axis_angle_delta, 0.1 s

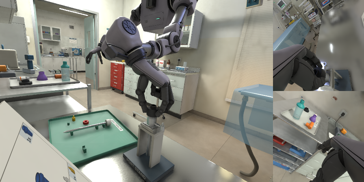R 344 -388 240, 0 0 -100, 100 0 0, 96, tips 15 -12 123, 26 105 124, 5 106 125, -16 106 122, -40 102 103. L 489 516 182, 0 0 -100, 58 -81 0, 25, tips 14 -29 124, 22 -67 125, 5 -71 125, -11 -40 61, -27 -37 56. Base. Camera 735 779 327, -57 -78 -26, -82 57 7

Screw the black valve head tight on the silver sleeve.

right position: 0.0 0.0 0.0
left position: -0.1 -0.1 -0.1; rotation: 0.00 0.00 -1.00 11.3; gripper: 1.0; thumb: 0.5 -3.6 -1.7; index: -0.2 2.1 -0.7; middle: 0.0 1.8 -0.7; ring: 0.0 0.0 -0.2; little: 0.0 0.0 -0.1
